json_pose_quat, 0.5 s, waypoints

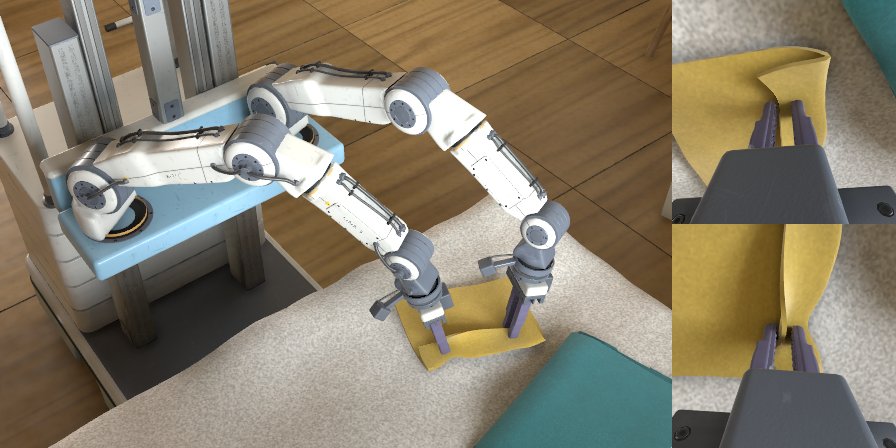R 761 187 26, 12 23 -97, 93 -38 2, 14. L 810 310 25, -4 -15 -99, 93 -38 2, 14. Camera 1542 -550 1322, -61 41 -68, 58 81 -4
{"right": {"position": [0.761, 0.187, 0.026], "rotation": [0.065, -0.822, -0.554, -0.115], "gripper": 0.014}, "left": {"position": [0.810, 0.310, 0.025], "rotation": [0.051, 0.828, 0.555, -0.059], "gripper": 0.014}}

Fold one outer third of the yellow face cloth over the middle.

{"right": {"position": [0.760, 0.185, 0.022], "rotation": [0.065, -0.822, -0.554, -0.113], "gripper": 0.006}, "left": {"position": [0.810, 0.308, 0.022], "rotation": [0.049, 0.828, 0.555, -0.063], "gripper": 0.005}}
